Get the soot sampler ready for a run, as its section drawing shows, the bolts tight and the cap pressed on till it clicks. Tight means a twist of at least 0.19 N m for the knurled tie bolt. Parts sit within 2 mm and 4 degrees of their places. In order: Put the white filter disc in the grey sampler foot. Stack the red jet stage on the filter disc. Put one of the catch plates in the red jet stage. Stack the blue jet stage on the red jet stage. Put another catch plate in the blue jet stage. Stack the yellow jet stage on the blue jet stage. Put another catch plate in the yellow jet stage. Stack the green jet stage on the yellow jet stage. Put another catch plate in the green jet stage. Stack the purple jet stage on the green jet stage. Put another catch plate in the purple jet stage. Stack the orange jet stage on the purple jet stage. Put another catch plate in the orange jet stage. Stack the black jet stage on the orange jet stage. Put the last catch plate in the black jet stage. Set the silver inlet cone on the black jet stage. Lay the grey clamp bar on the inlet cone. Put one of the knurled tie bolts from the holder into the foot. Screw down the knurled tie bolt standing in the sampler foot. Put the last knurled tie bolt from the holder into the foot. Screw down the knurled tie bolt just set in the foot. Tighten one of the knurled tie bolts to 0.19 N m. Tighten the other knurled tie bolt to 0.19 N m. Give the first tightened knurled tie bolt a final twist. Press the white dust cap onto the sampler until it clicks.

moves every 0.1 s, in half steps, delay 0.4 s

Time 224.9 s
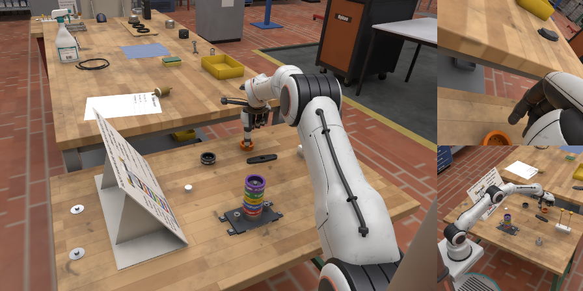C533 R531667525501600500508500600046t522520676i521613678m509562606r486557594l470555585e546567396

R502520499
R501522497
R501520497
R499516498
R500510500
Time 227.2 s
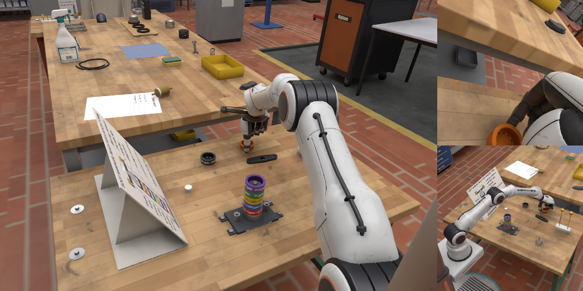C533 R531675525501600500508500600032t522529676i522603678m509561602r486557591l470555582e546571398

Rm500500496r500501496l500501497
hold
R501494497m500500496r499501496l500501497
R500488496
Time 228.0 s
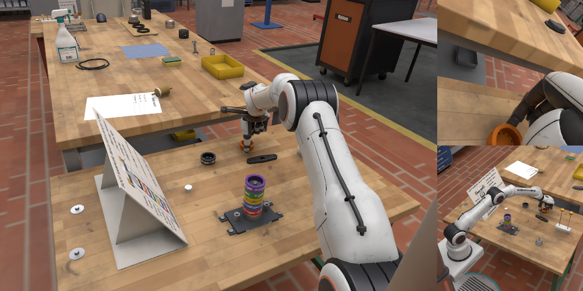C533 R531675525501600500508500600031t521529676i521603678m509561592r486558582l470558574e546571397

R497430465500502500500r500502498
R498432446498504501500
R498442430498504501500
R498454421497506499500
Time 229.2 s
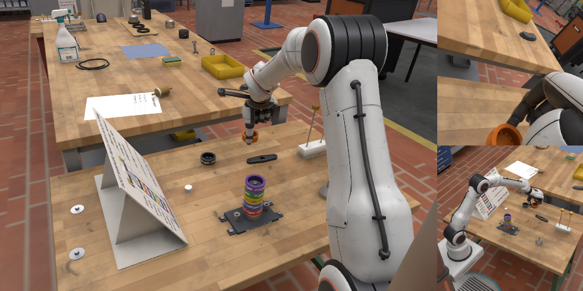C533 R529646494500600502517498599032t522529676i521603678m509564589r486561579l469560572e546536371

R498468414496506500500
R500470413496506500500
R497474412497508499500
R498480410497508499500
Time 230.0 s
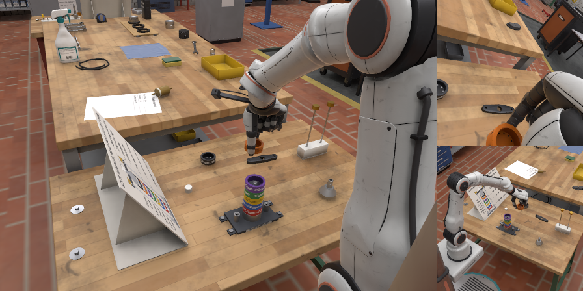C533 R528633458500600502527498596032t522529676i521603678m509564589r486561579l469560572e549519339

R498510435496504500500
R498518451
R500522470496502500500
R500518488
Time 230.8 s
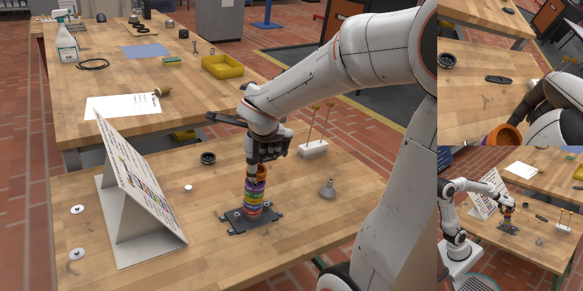C533 R528636430500600500534500594032t522529676i521603678m509564589r486561579l469560572e555516317

R502498499
hold
hold
R503498501
hold
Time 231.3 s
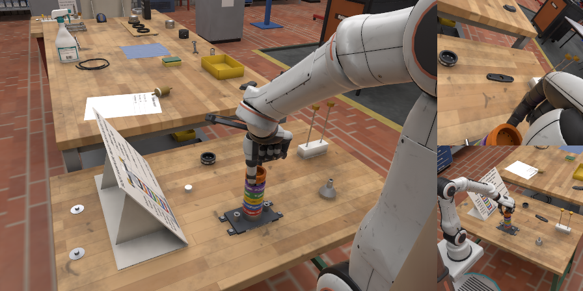C533 R528637430500600499534501594032t522529676i521603678m509564589r486561579l469560572e555516318

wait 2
R502502499
R504506498
R503506496
R501504497
R499504498
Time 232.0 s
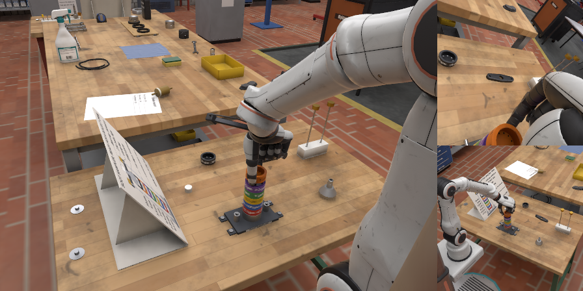C533 R528637430500600499534501594032t522529676i521603678m509564589r486561579l469560572e555516318

R500504500
R502502499
R502500499
R502500499
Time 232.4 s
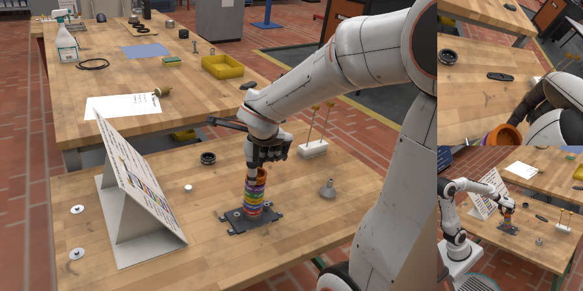C533 R528638430500600499534501594032t522529676i521603678m509564589r486561579l469560572e554516318

hold
R502500499
hold
R501500497
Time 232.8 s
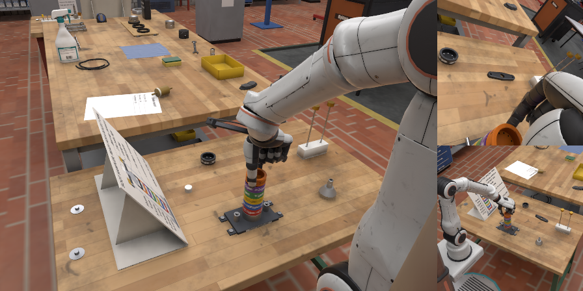C533 R528639430500600499534501594032t522529676i521603678m509564589r486561579l469560572e554516319

R501500497t500512498
hold
R502500499
hold
hold
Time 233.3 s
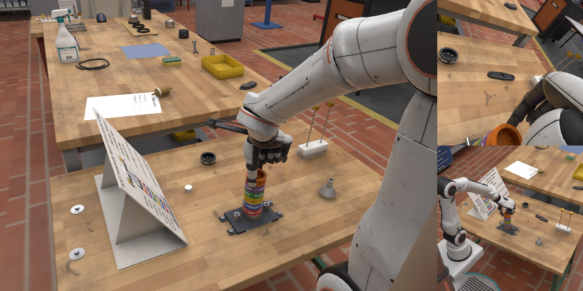C533 R528640430500600499534501594032t522529676i521603678m509564589r486561579l469560572e554516319

hold
R501500497t500506499i501494499
Rt500499500i500499500
R502500499i500501500
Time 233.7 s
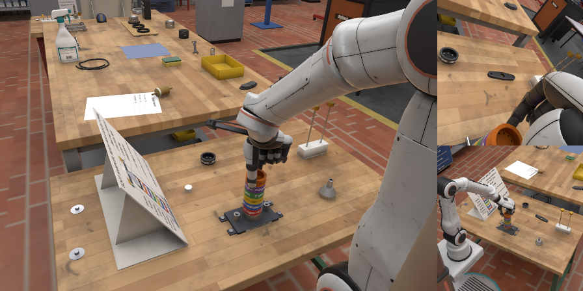C533 R528640430500600499534500594032t522529676i521603678m509564589r486561579l469560572e554516319

Rt500498500i500501500
Rt500498500i500502500
Rt500497500i500503500
Rt500494500i500507500m500499506r500498505l501498504
Rt500496500i500505500m500499508l500498504
Rt500497500m500499508r500498510l501497508
Rm500500509r500498507l500499505
Rm500500508r500500505l500500505
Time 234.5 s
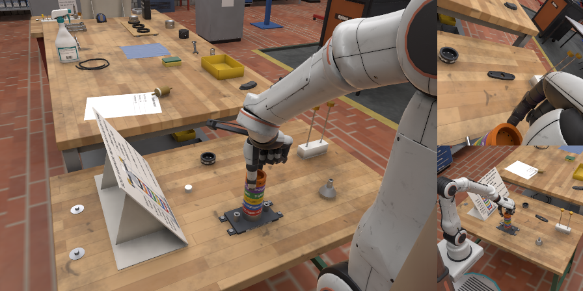C533 R528640429500600499534501594038t522526676i521607678m509564589r486561579l469560572e554516319

Rm500500506r500500503l500500502
Rm500500503r500500503l500500502
Rl501500502
Rr500499502l501500502
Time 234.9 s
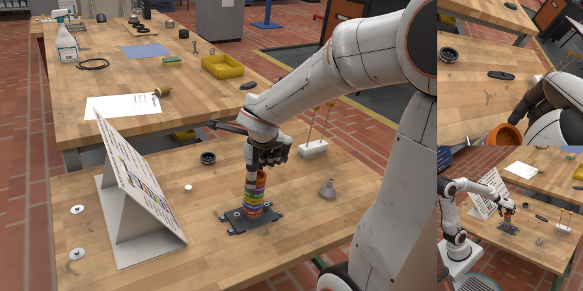C533 R528640429500600499534501594043t522522676i521611678m509562600r486558589l469556580e554516319

R502494499
R501486497l500499501
R499474498l500499501
R500462500
R502462499
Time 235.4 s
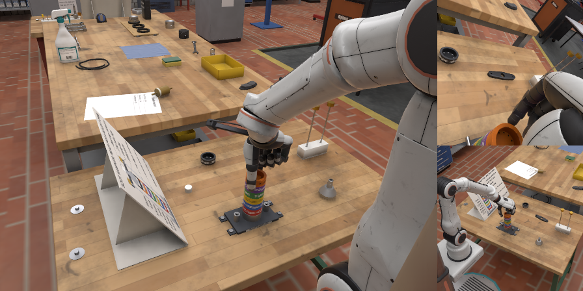C533 R528640429500600499534501594043t522522676i521611678m509562605r486557593l470557583e554516319

R502468499
R502482499500500500500
hold
hold
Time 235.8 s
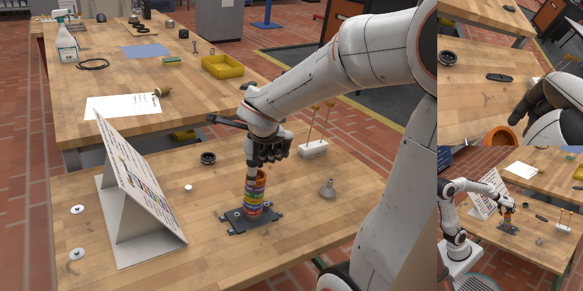C533 R528635429500600500534500594043t522522676i521611678m509562605r486557593l470556584e555516316

hold
Rt500499500i500502500
R500498500t499491502i499511502
Rt500480502i500525501
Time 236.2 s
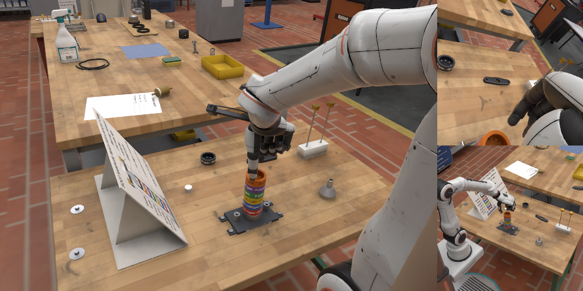C533 R528631429500600500534500594043t522522676i521611678m509562605r486557593l470556585e556516313

Rt500475501i500527500
Rt501475498i501524496
Rt500481497i500514497
hold
hold
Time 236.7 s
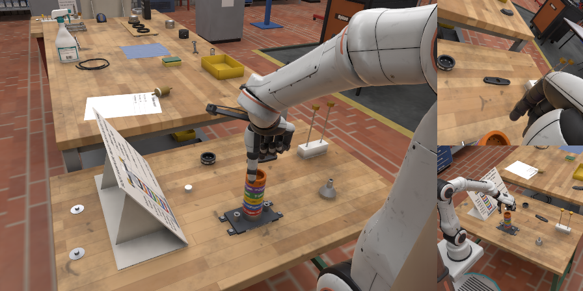C533 R528631429500600500534500594067t521508679i521629680m509562605r486557593l470556585e556516314

hold
hold
R496494497500498500500t500503501i500491502
R488488495t500509502i500485502
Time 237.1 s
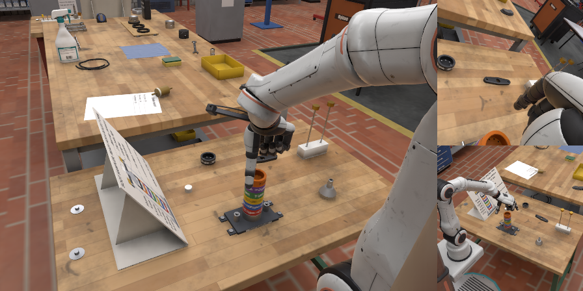C533 R528631429500600500534500594099t521485675i521648676m509562605r486557593l470556585e556516314

R475480491500496500500t500511501i500483501
R459472488500492500500t500512501i500488500
R445460483500488500500t500510500i500489500
R436450478500486500500t500511500i500488500
R421442473498484501500t500510500i500488500
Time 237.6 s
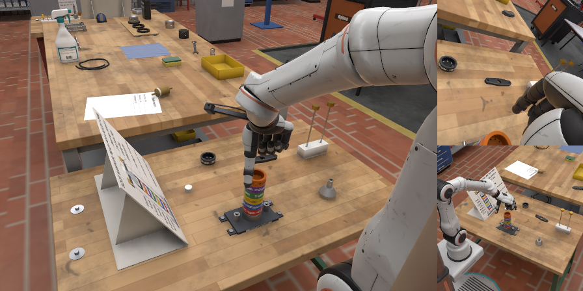C533 R526629429500600500533500594087t521490677i521636678m509562605r486557593l470556585e557516313

R413438470498482501500t500510499i500489496
R409438468498480501500t500510500i500488488
R408440466496480502500t500510500i502488481
R405446468496480502500t500510497i502489483
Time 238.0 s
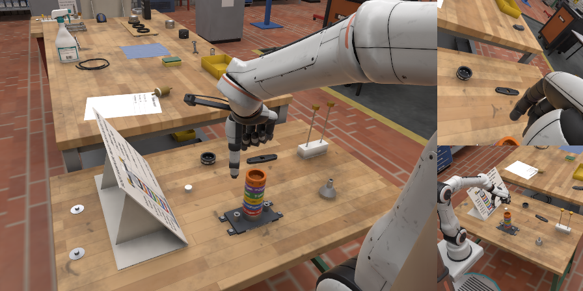C533 R513620425501600501524499597065t521504677i521620678m509562605r486557593l470556585e559516310

R399454467496480502500t500510490i502490490
R397464466496482502500t501511483i502490497
R394468465499482503500t500508485i501490500
R395476467499482503500t501508487
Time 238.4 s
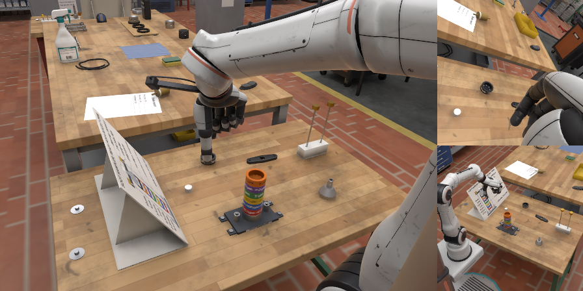C533 R494607417501600501511499599045t521516677i523603662m509562605r486557593l470556585e561516309

R394484465497482504500t502511493i500495500
R393492463496482502500t502510496i501496499
R393494463499482503500t501508499m500500501
R388494463499482503500t500506500i500498500
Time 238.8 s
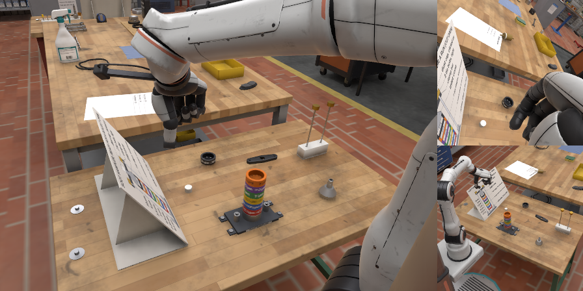C533 R471599410502600501497499600025t522530660i525591657m509562605r486557593l470556585e558516314

R392494466499484503500t500498500
R392494466499484503500t500500499i500497499m500500499r500500499l500500499
R396498464497484504500t500501500i500499500m499500500r500500501l501500500
R394506465497482504500t500506500m499500500
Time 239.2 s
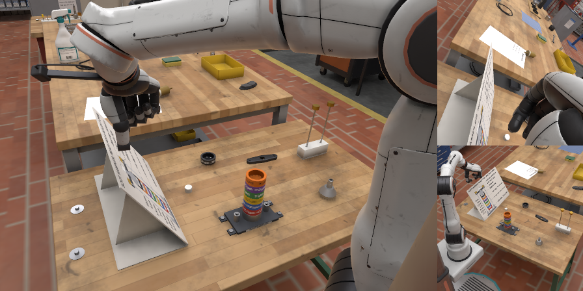C533 R448597402502600501484500599012t524541655i525587656m509562605r486557593l470556585e548516320

R400522468499484503500t500502500i500499500m500500501r500500501
R412550473500486504500t501505499i501496498m500500498r500501497l500500498
R432578480500488504500t501500500i500499500m500500501r500501500l499500500
R463598491500492504500t500503499i500498499m500500499r500500499l500500499
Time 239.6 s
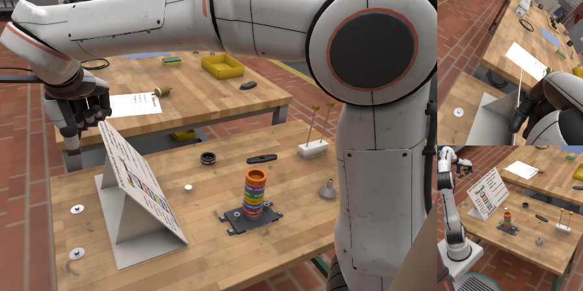C533 R424596394502600500473501596010t524542654i525586656m509562605r486557594l470556584e535519325

R486608499t500501501i499502501m500500502r500500502l500500501
R505616504499498503500
R513616507
R516616507
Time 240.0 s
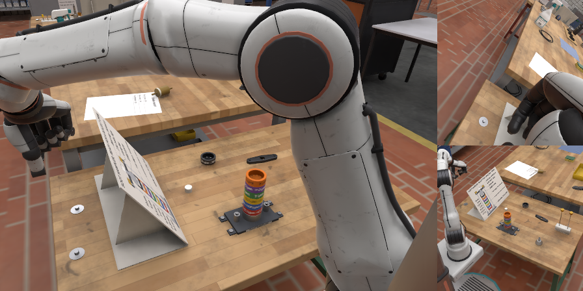C533 R406609389502600500463501593005t525546654i526584656m509561605r486557593l470556584e520524328

R516614507
R516614507
R514614508
R513606507
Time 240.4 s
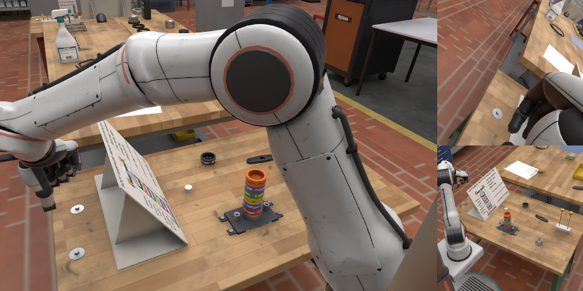C533 R406634390502600500462501592005t525547655i525586657m509561606r486557594l470556584e514527331

R512594505
R508576502
R505560502
R504540500
